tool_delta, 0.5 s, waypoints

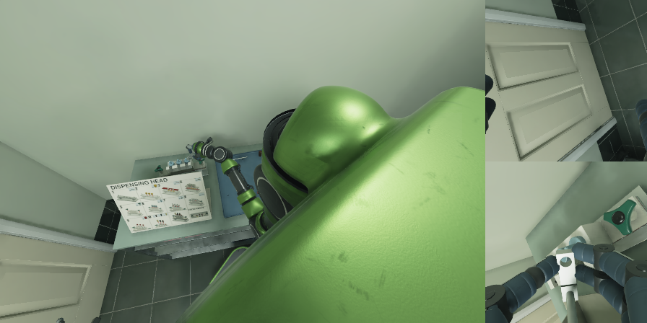R -268 694 540, -59 72 37, 69 69 -23, 10, tips 0 -14 145, 12 14 146, -12 14 146. L -571 809 -162, -65 71 28, 65 71 -27, 126, tips 0 75 145, 12 -74 147, -12 -74 147. Base. Head -52 55. Camera 919, 0 82 57, 100 0 0

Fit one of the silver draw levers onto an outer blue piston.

R459440555452482444490t500512495i500490497m500486494 L500500500 B500500500 E500500
